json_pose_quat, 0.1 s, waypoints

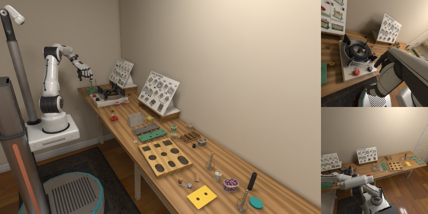R 412 493 238, 0 1 -100, 69 -72 0, 52, tips 21 16 176, 21 117 178, 9 62 105, -14 57 94, -31 56 85. Base. Camera -12 -1285 748, 55 73 -41, 81 -59 5
{"arm": {"position": [0.412, 0.493, 0.238], "rotation": [0.003, -0.928, -0.373, -0.001], "gripper": 0.052, "thumb": [0.021, 0.016, 0.176], "index": [0.021, 0.117, 0.178], "middle": [0.009, 0.062, 0.105], "ring": [-0.014, 0.057, 0.094], "little": [-0.031, 0.056, 0.085]}, "base": [0.000, 0.000, 0.000]}

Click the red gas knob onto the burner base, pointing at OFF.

{"arm": {"position": [0.386, 0.492, 0.238], "rotation": [-0.001, -0.930, -0.368, 0.003], "ring": [-0.014, 0.057, 0.092], "little": [-0.030, 0.056, 0.085]}, "base": [0.000, 0.001, 0.000]}
